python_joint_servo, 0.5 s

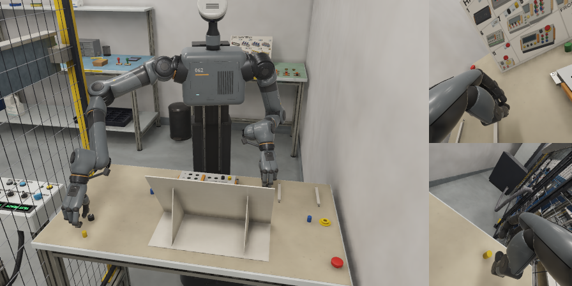R joints 27 74 -52 82 50 -33 48, 608 -513 70, 0 0 -100, 97 -26 0, 14, tips 17 25 108, 26 67 109, 6 43 75, -13 40 66. L joints -15 23 -29 128 -9 -73 37, 434 182 75, 0 0 -100, -100 -6 0, 6, tips 17 -33 123, 24 -57 124, 6 -55 125, -14 -42 57. Torso joints 745. Camera 1590 -121 863, -89 7 -45, 8 100 0
right.servo_j([0.471, 1.294, -0.909, 1.428, 0.876, -0.571, 0.831])
right.gripper.move(0.014)
right.move_thumb(0.017, 0.025, 0.108)
right.move_index(0.026, 0.067, 0.109)
right.move_middle(0.006, 0.043, 0.075)
right.move_ring(-0.013, 0.040, 0.066)
left.servo_j([-0.269, 0.395, -0.504, 2.227, -0.164, -1.266, 0.643])
left.gripper.move(0.006)
left.move_thumb(0.017, -0.033, 0.123)
left.move_index(0.024, -0.057, 0.124)
left.move_middle(0.006, -0.055, 0.125)
left.move_ring(-0.014, -0.042, 0.057)
torso.move(0.745)

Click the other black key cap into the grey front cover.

right.servo_j([0.470, 1.296, -0.908, 1.430, 0.875, -0.571, 0.833])
right.move_middle(0.006, 0.044, 0.074)
left.servo_j([-0.322, 0.398, -0.731, 2.324, -0.287, -1.289, 0.635])
left.gripper.move(0.000)
left.move_thumb(0.018, -0.051, 0.117)
left.move_index(0.023, -0.049, 0.121)
left.move_middle(0.006, -0.044, 0.119)
left.move_ring(-0.013, -0.043, 0.057)
